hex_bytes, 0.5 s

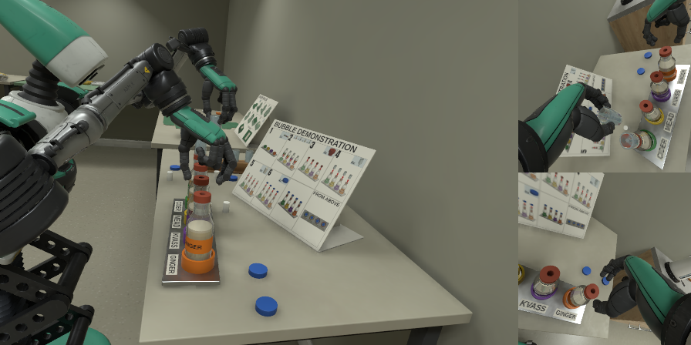R -83 214 624, 0 100 0, 100 0 5, 47, tips 15 15 124, 24 78 125, 6 78 125, -10 40 66, -21 39 59. L -98 142 895, 0 100 0, -88 0 47, 26, tips 15 -25 124, 24 -66 125, 7 -66 125, -11 -43 56, -22 -42 51. Base. Camera 1231, 4 30 95, 99 -12 0

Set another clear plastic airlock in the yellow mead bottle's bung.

800800800800800800809800800800800800800800800800800800800800800800B2A75397E7FF7FD7C1E34800800800800800800800800800800800800800800800800800800
